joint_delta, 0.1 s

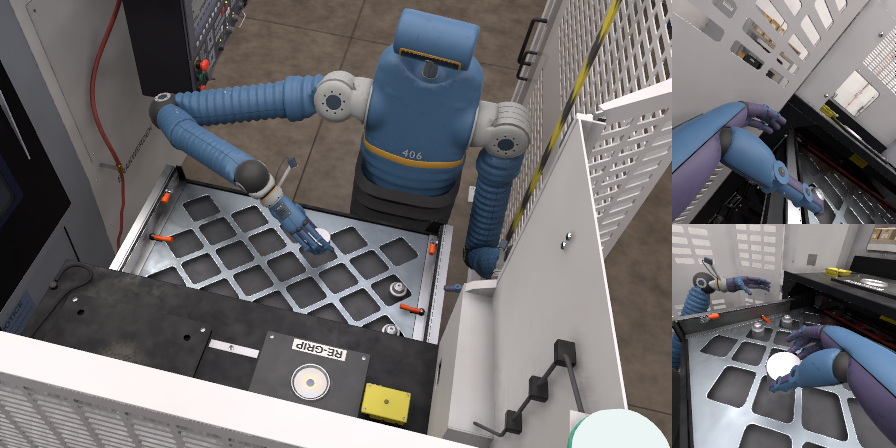R joints 24 76 -17 141 -74 55 -152, 396 -214 111, -34 52 -79, 81 59 4, 68, tips 7 32 147, 24 126 137, 7 103 142, -11 100 137. L joints 2 5 11 144 39 -62 68, 554 191 117, 50 -86 -10, -86 -50 -5, 116, tips 15 27 139, 23 -111 142, 6 -111 142, -11 -111 137. Torso joints 447. Camera 1445 -19 1460, -62 -8 -78, -22 97 7

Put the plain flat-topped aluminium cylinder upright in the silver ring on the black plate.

R511504507498506504514485t504534492i500500500m500484500r502483500
